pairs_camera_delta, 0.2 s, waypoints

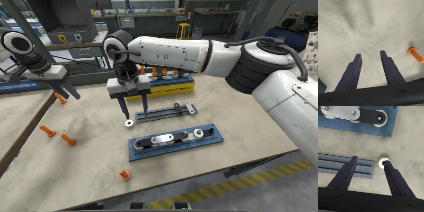R -94 35 448, 0 69 72, -98 15 -14, 64. L -431 -48 523, -4 53 85, -100 -3 -3, 44. Base. Camera 450, 0 -69 -72

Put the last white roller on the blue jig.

R: position x=-36 y=+3 z=+16 rotation rx=+0.5 ry=-0.3 rz=+0.3 | L: position x=-37 y=-11 z=+11 rotation rx=+1.0 ry=-4.5 rz=-4.7 grip=-5 | base forward=+0 left=+0 turn_left=+0.0
